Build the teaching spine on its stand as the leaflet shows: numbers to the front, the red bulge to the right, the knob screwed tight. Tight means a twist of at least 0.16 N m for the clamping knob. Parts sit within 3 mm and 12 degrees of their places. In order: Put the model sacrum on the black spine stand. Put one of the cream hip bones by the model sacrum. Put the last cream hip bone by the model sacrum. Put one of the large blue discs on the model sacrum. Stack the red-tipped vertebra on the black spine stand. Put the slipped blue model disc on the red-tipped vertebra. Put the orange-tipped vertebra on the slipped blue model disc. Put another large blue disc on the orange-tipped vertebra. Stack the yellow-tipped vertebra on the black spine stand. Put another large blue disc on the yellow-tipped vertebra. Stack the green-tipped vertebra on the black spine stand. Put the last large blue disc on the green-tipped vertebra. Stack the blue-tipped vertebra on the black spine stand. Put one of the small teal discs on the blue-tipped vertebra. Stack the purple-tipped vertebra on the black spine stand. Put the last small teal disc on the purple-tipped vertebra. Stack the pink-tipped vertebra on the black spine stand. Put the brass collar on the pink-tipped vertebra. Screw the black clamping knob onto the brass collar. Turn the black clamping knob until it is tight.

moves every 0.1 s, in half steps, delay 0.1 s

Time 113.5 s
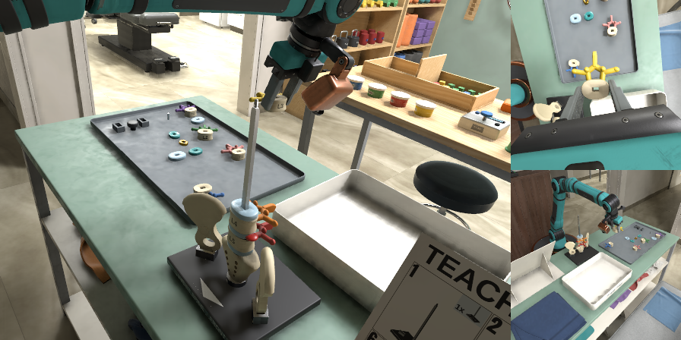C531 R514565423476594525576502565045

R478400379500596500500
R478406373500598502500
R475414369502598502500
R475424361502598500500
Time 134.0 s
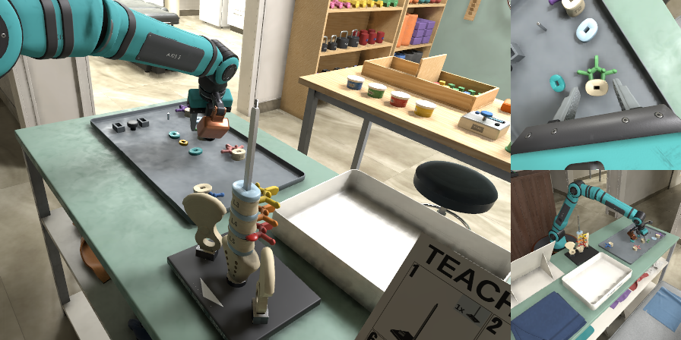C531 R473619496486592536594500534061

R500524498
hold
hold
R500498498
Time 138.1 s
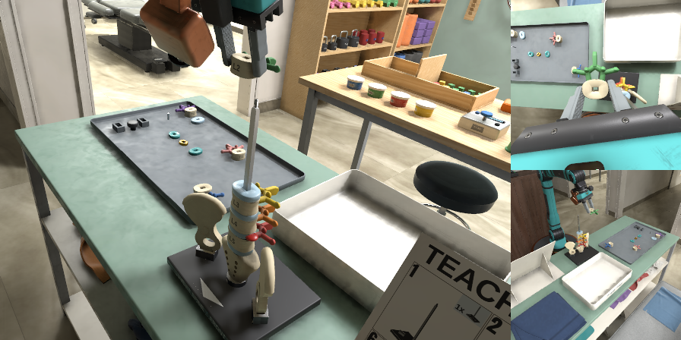C531 R500538380520592534581504441043

R521488392500516500500
R515500423
R509504451
R504504476
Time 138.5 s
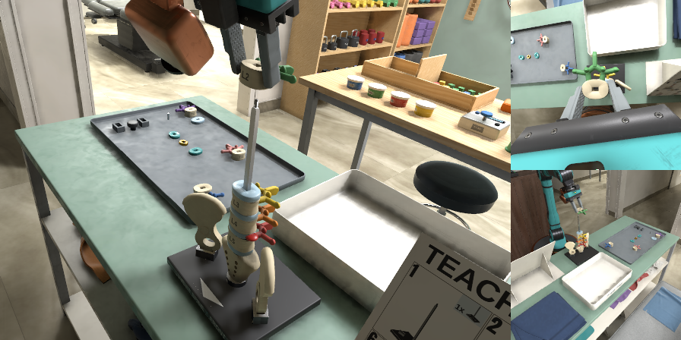C531 R503536363523592532575504434043

hold
hold
R498496500500502500500
hold
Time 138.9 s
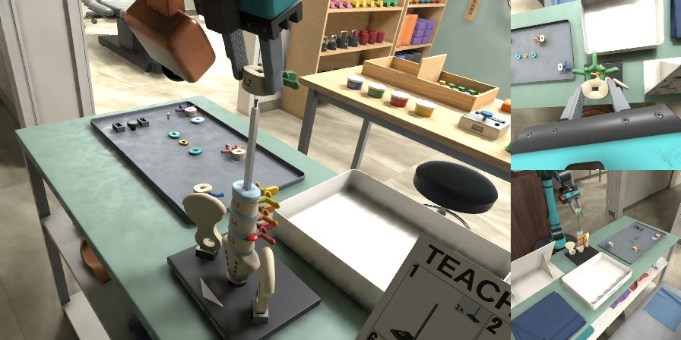C531 R504537361523592532575504434043

hold
R498498498
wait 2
R496498500
R496500500
hold
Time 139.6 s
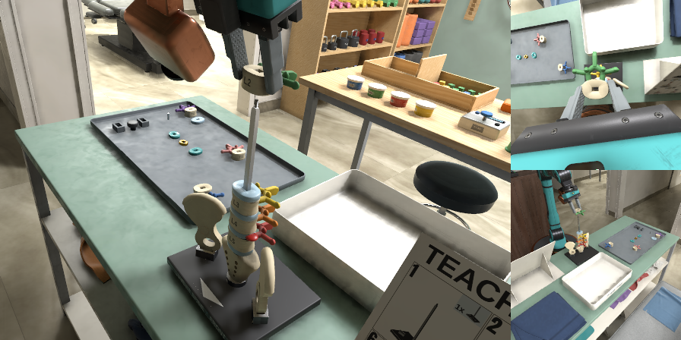C531 R504537361523592531575504434043

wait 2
R498498500
R498500502
R498508502500498500500
R498514502
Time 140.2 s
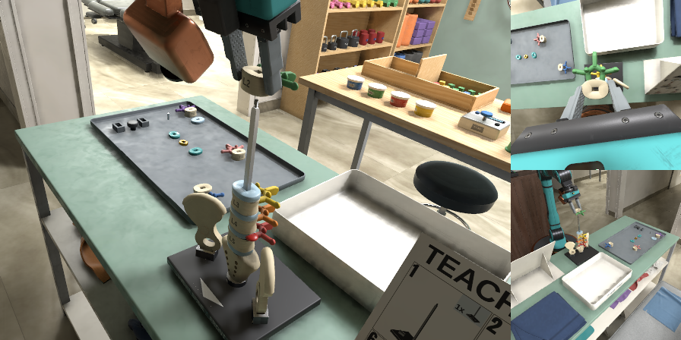C531 R503537361523592531575504434043

R498524500
R498530500
R498540500
R498548500
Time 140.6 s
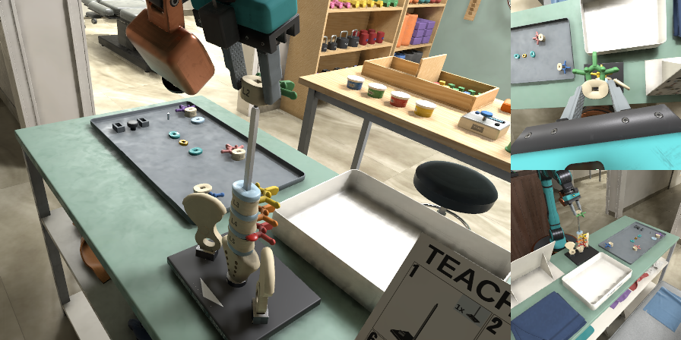C531 R504541362523592532575504434043

R498568500
R496590500
R496604500
R496608500500500500500
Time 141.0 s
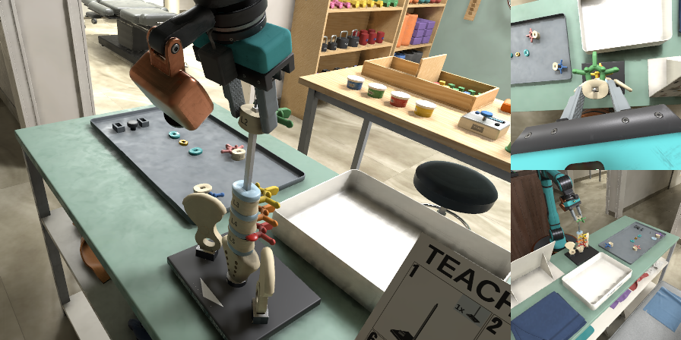C531 R504552362523592531575504434043

R496598500
R496582500
R496556500
R496534500
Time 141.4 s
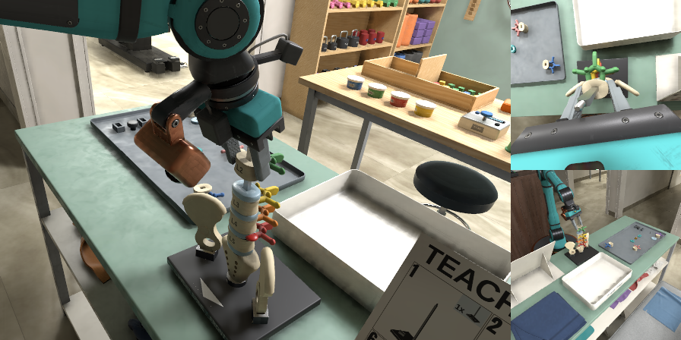C531 R504569362524592531575503434043

R496514500
hold
hold
hold
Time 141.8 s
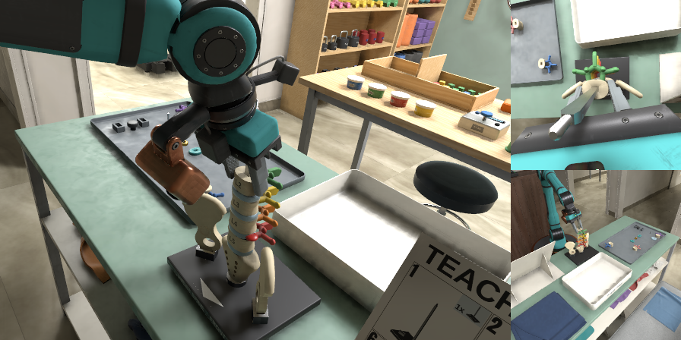C531 R504574362524592531575503434043

R496498500500500502516
hold
hold
hold
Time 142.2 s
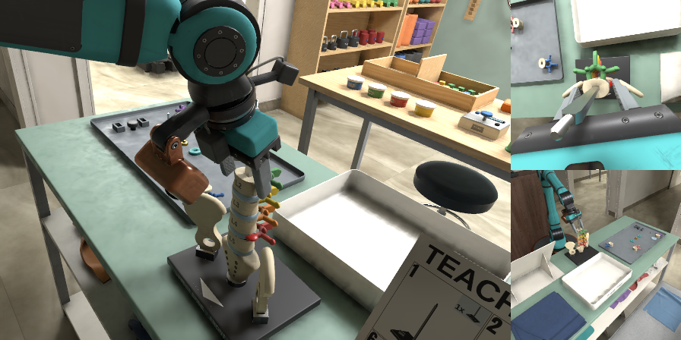C531 R503574362523592531575504434059

R498496498
R496490494
R487478487
R478462477
R462454476500496498500
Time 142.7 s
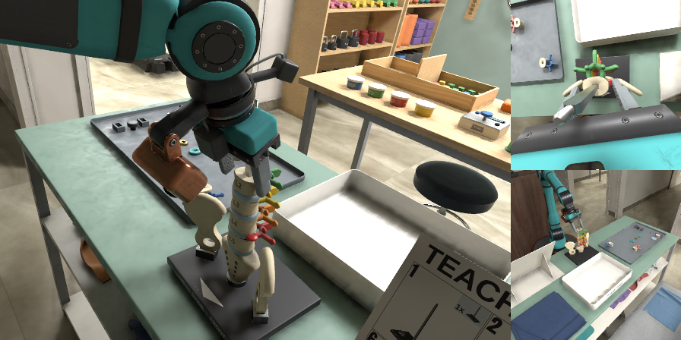C531 R503572361523592531575504434059

R443452488500490498500
R425466517500480500500
R413484554498470500500
R416506592498464500500
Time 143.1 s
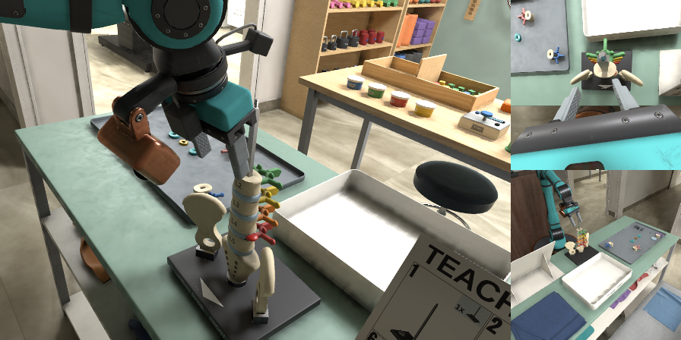C531 R493565360521592533580503440059

R424524621498458500500
R433534641500456500500
R444540650500454500500
R450542656500454500500
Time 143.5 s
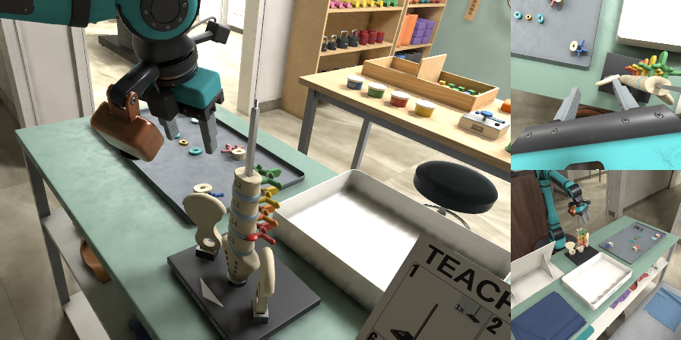C531 R480569380513593536592502460059

R458542657502454500500
R462544659502454500503
R466544661502454500500
R470544660502454500500
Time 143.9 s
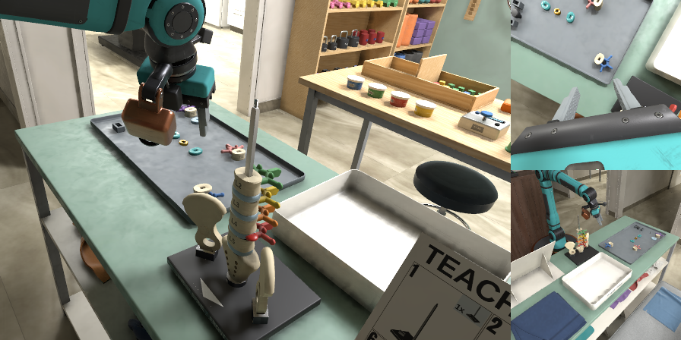C531 R474577407504593537599502486062

R474542660502454500500
R476542660502456500500
R480542660502456500500
R480544660502456500500
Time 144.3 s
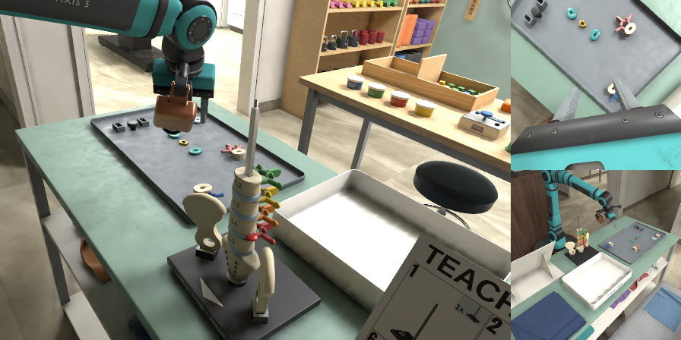C531 R469584435494593537599501513062

R484544659502456500500
R484546659502458500500
R486546659502458500500
R488546659502458502500
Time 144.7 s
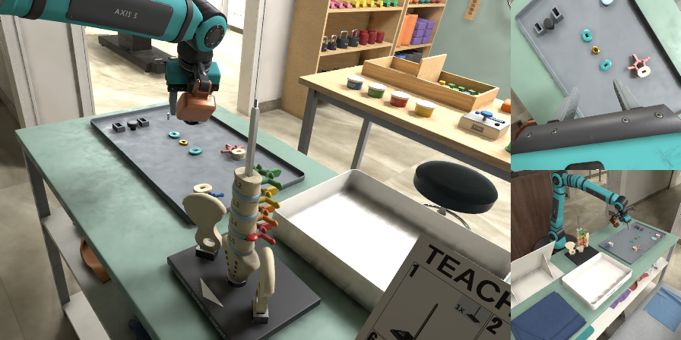C531 R467592462485593534593501537062

R490546657502458502500
R490548657504458500500
R492550655504460500500
R492554651504460500500
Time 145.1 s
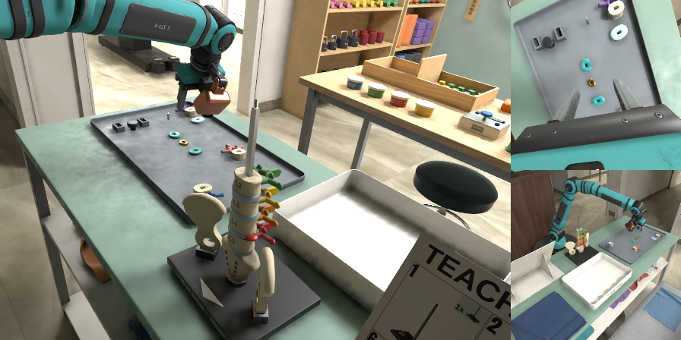C531 R465600489477593530580501560062

R494558647502462502500
R493560633502466502500
R495558611502472500500
R495550578502480500500
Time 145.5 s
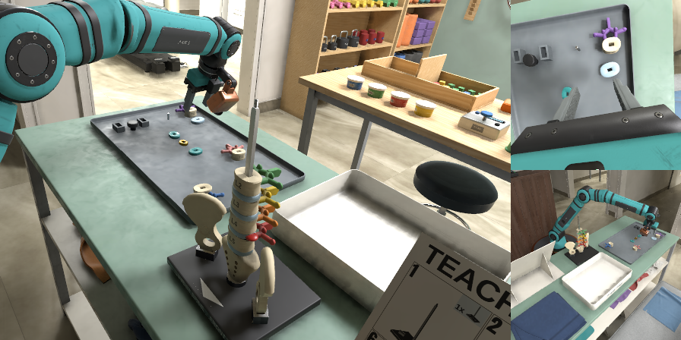C531 R464611514470592524565501576062

R497536548502488500500
R500522524
hold
R500500502502500500500
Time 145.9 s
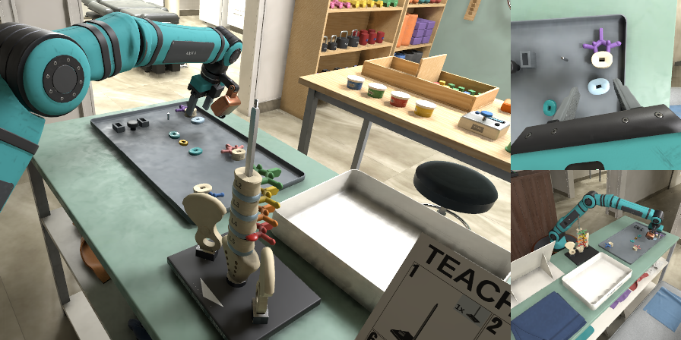C531 R463617523469592522559501580062

hold
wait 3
R502496496
hold
hold
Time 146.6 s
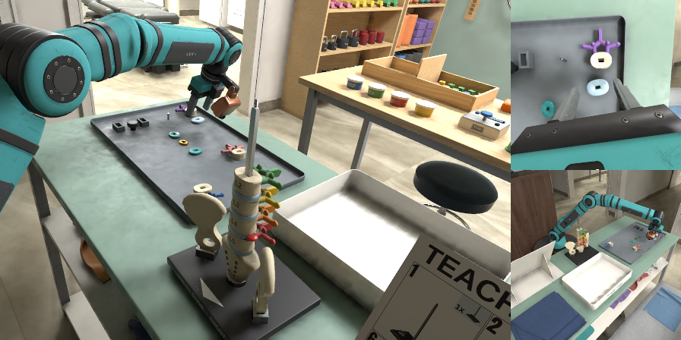C531 R463618523469592523559500580062

hold
R500496498
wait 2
R500504498
R500512498
R500526498500502500500
R500534498
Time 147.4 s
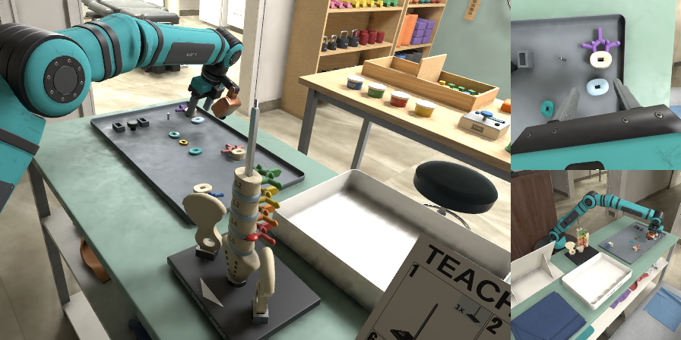C531 R464619523469592523559500580062

R500530498
R500522498
hold
hold
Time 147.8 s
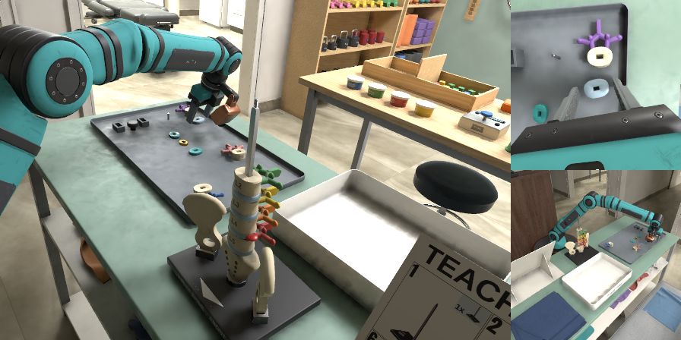C531 R464624523469592523560500580062

hold
R500496498500500500460
R500496498500500500460
R500496498500500500460
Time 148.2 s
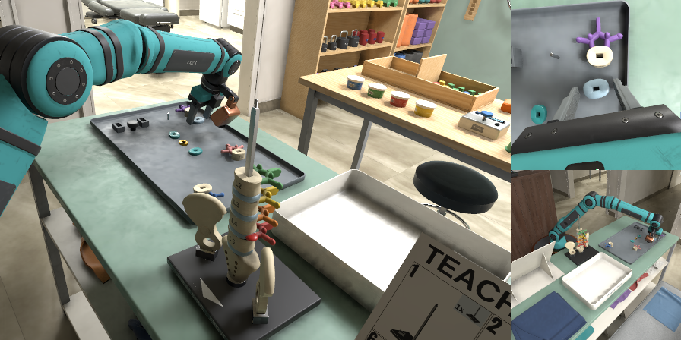C531 R464625523469592523560500580061

R500496498500500500490
R500496498500500500490
R500496498500500500490
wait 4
R500488496
R501478492
R505456480502504500500
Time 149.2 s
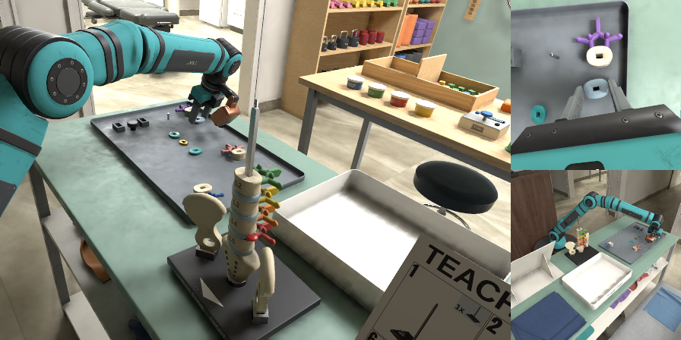C531 R464625523469592523560501580045

R510436463502508500500
R516416437500514500500
R520404414500518500500
R525402394500522500500
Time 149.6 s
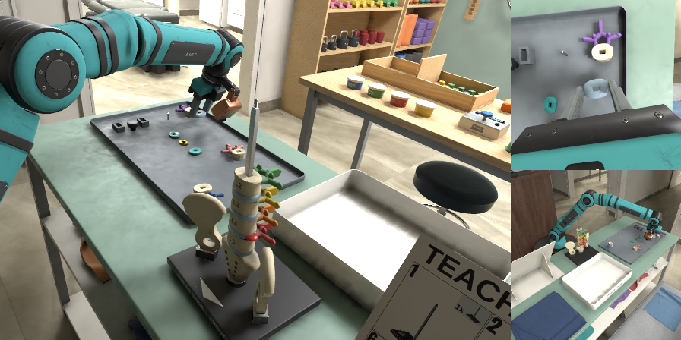C531 R465618520470592524562500578045

R530404382500526500500
R534408376498528502500
R534412372498530502500
R534414372498530500500
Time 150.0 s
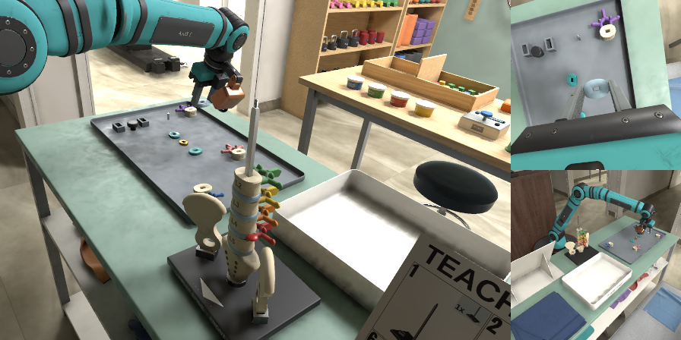C531 R470600499473592529574500567045

R534414370500532500500
R534414370500532500500
R534416370498534500500
R534416370498536500500
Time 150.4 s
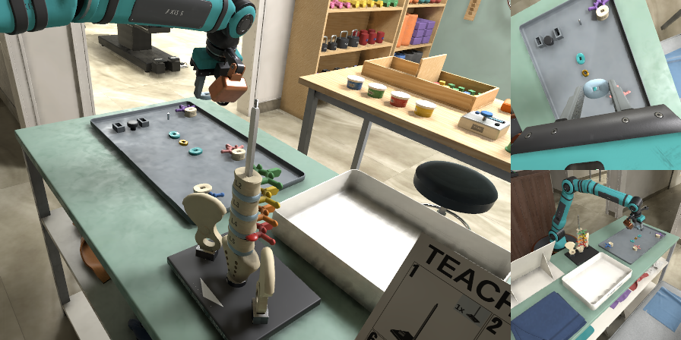C531 R476586477478592534585501552045

R534416370498538500500
R533416368500540500500
R533416368500540500500
R535418367500542500500
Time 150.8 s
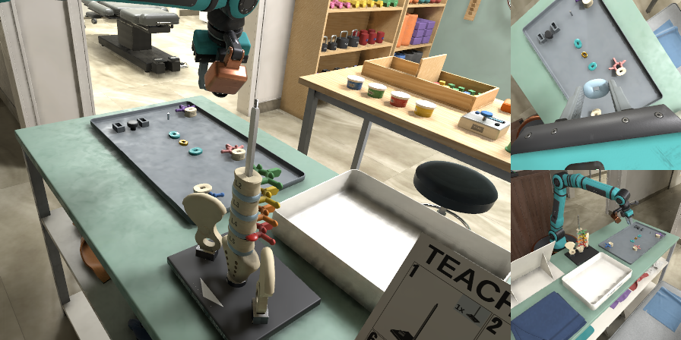C531 R482572455486592537595502532045

R533418368498544502500
R533418366498548502500
R533420366498550500500
R533422364498552500500
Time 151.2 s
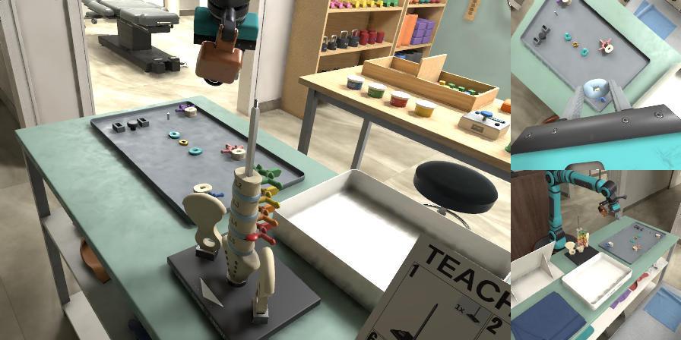C531 R488558433495592540600503506045

R533424364500554500500
R533428360500558500500
R533432358500560500500
R533440354498564500500
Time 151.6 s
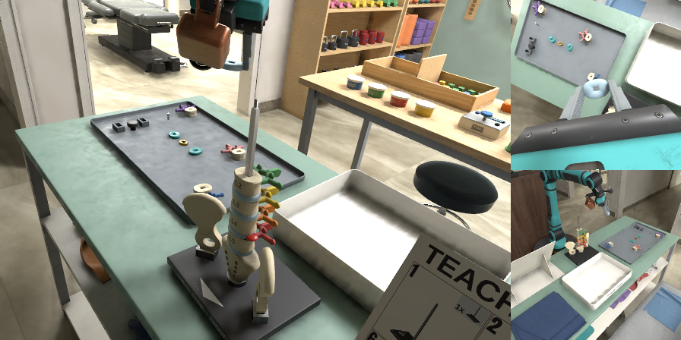C531 R493545409507592539597503475045

R532448352498564500500
R532464352498564500500
R531478354498558500500
R528496370498548500500
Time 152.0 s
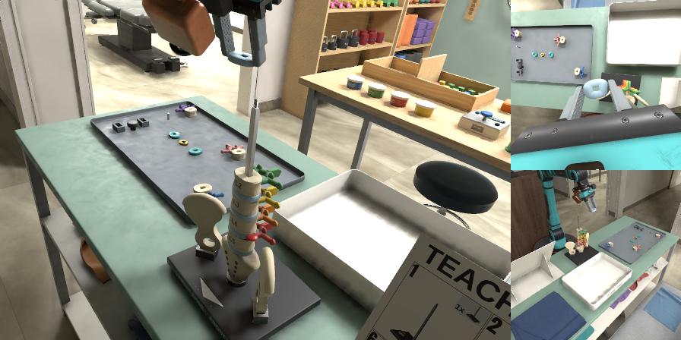C531 R499536384520592534581504441045

R521508390498536500500
R515512425498522500500
R509512451498512500500
R504506476
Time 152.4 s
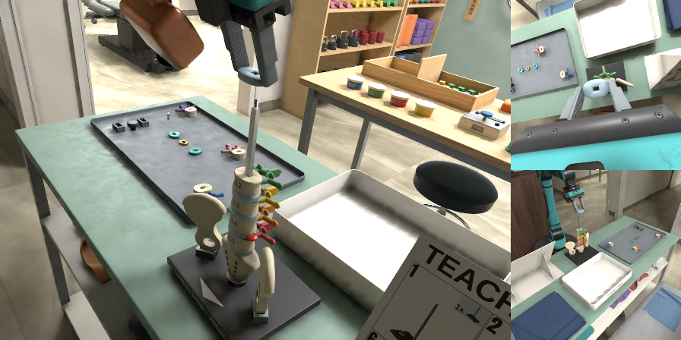C531 R503536364527592528564504423045

hold
hold
hold
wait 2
R498498500
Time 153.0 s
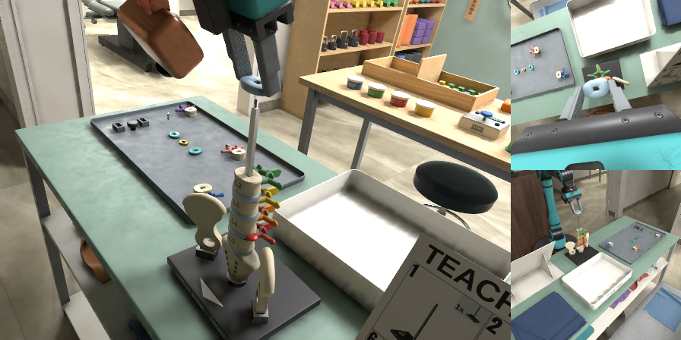C531 R504538361528592527563504422045

R496498502
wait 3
R498498498
hold
hold
R498500500
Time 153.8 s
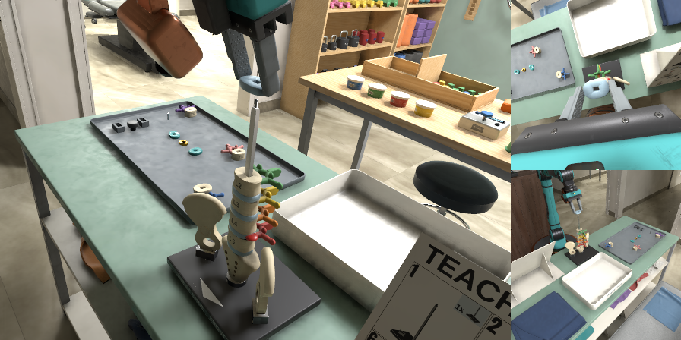C531 R504538362528592527563504422045

R500506500
R500514502
R500522500
R498528500
R498538498
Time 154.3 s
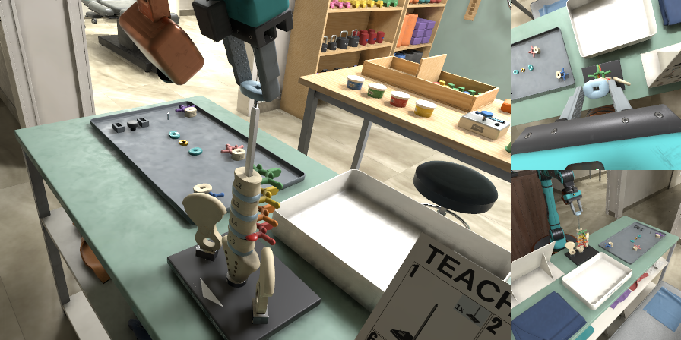C531 R504540362528592527563504422045

R498550500
R498572500
R498594502
R498602500
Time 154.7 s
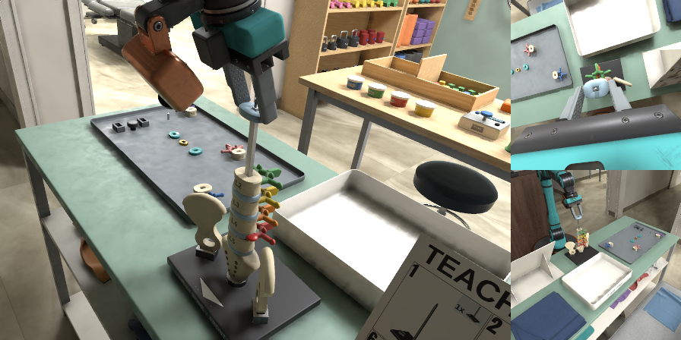C531 R504548362528592527563503422045

R496596500
R496576500
R496550500
R496524500
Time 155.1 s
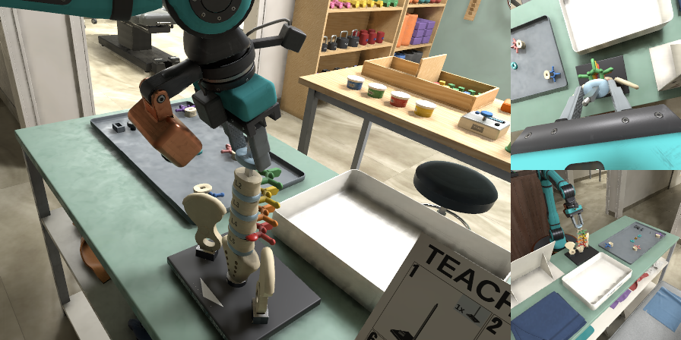C531 R504565362528592527563503422045

hold
hold
hold
R498498500500500500516
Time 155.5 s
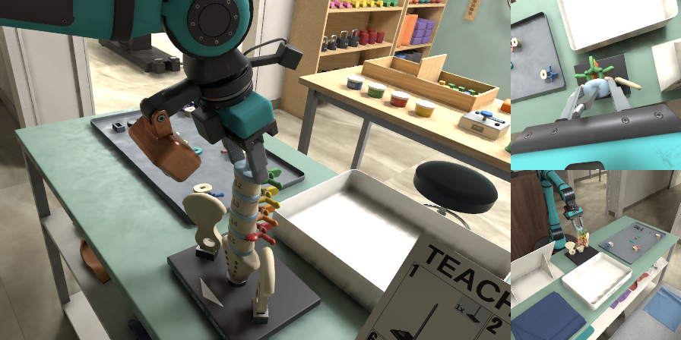C531 R504569362528592527563503422045

hold
hold
hold
R498494498
R496490496
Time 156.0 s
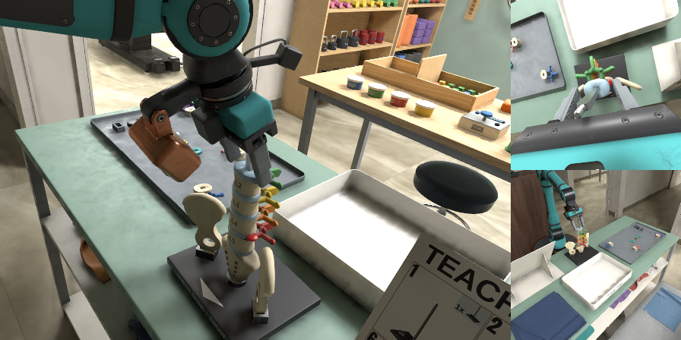C531 R504569362528592527563503422061

R491484493
R481472485502498500500
R470460478500496500500
R450454477500486500500
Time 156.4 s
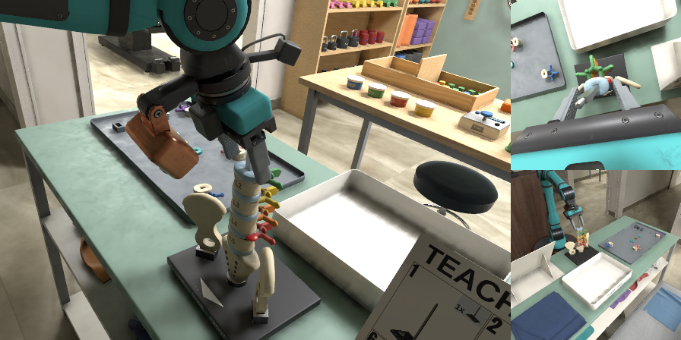C531 R503567361528592527563503422061

R431456484498470500500
R412472504498448502500
R403488522498428502500
R405510544498410502500
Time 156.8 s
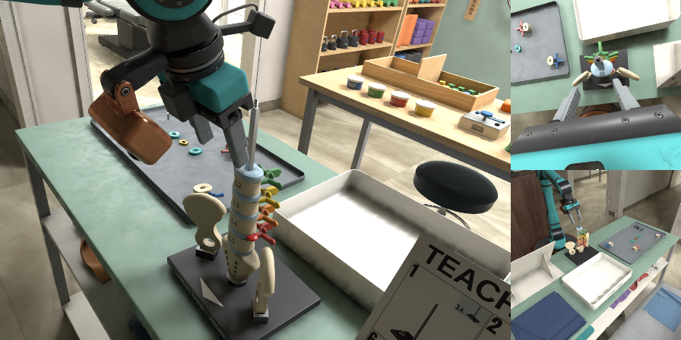C531 R493560358524592530574503433061

R410524558498400500500
R418534565498394500500
R426538565498392500500
R436540564500392502500
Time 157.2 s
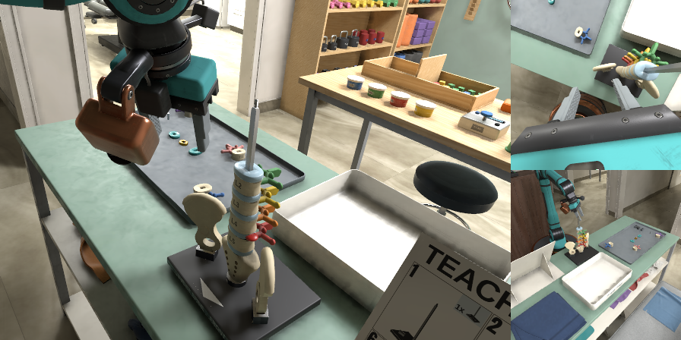C531 R477563367505593537598502482061

R444540564500392502500
R450542561500392502500
R456542559500392500500
R462542557500394500500
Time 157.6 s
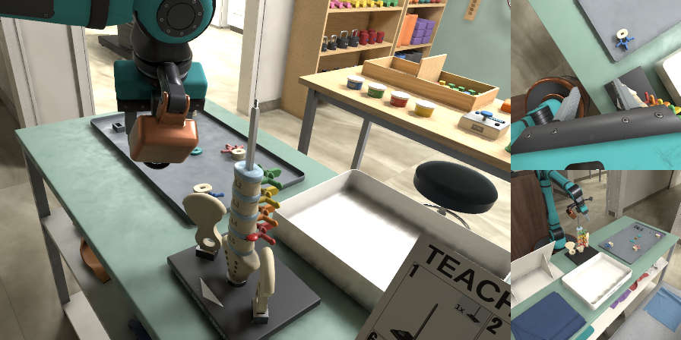C531 R467570378482593531590502544061

R469540554500394500500
R475540554500394500500
R481540551502394500500
R487540551502394502500
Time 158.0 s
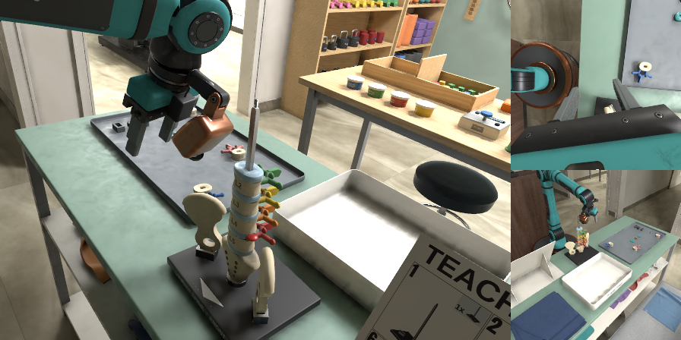C531 R462577388468594514546502589061

R493540549502394502500
R499542548500394502500
R503540546500394502500
R509540546500394502500
